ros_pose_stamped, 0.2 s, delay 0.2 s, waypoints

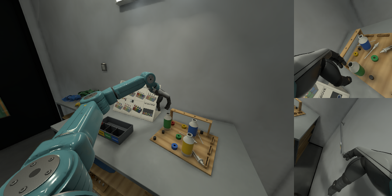R 333 -413 311, 0 0 -100, 100 0 0, 96, tips 15 -12 123, 21 106 124, 4 106 125. L 588 488 166, 0 0 -100, -99 13 0, 40, tips 15 -19 124, 24 -74 125, 6 -74 125. Base. Head 55 21. Camera 178 76 452, 53 77 -35, 82 -57 0
right_pose: {position: {x: 0.3326, y: -0.4129, z: 0.3115}, orientation: {x: 0.707, y: 0.707, z: -0.001, w: 0.002}}
right_gripper: {position: 0.0960}
right_thumb: {thumb_x: 0.0150, thumb_y: -0.0120, thumb_z: 0.1231}
right_index: {index_x: 0.0212, index_y: 0.1057, index_z: 0.1242}
right_middle: {middle_x: 0.0040, middle_y: 0.1062, middle_z: 0.1253}
left_pose: {position: {x: 0.5878, y: 0.4879, z: 0.1656}, orientation: {x: 0.660, y: -0.751, z: -0.001, w: 0.002}}
left_gripper: {position: 0.0402}
left_thumb: {thumb_x: 0.0146, thumb_y: -0.0189, thumb_z: 0.1243}
left_index: {index_x: 0.0240, index_y: -0.0743, index_z: 0.1255}
left_middle: {middle_x: 0.0060, middle_y: -0.0740, middle_z: 0.1248}
base: {forward: 0.0000, left: 0.0000, turn_left: 0.000}
head: {pan: 0.965, tilt: 0.362}

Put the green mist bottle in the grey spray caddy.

right_pose: {position: {x: 0.3328, y: -0.4126, z: 0.3111}, orientation: {x: 0.707, y: 0.707, z: 0.000, w: 0.000}}
right_thumb: {thumb_x: 0.0150, thumb_y: -0.0119, thumb_z: 0.1231}
right_index: {index_x: 0.0212, index_y: 0.1056, index_z: 0.1243}
right_middle: {middle_x: 0.0040, middle_y: 0.1061, middle_z: 0.1253}
left_pose: {position: {x: 0.6146, y: 0.4705, z: 0.1656}, orientation: {x: 0.660, y: -0.751, z: -0.001, w: 0.002}}
left_gripper: {position: 0.0404}
left_thumb: {thumb_x: 0.0147, thumb_y: -0.0188, thumb_z: 0.1244}
left_index: {index_x: 0.0240, index_y: -0.0748, index_z: 0.1254}
left_middle: {middle_x: 0.0060, middle_y: -0.0741, middle_z: 0.1248}
base: {forward: -0.0002, left: 0.0003, turn_left: 0.000}
head: {pan: 0.963, tilt: 0.362}
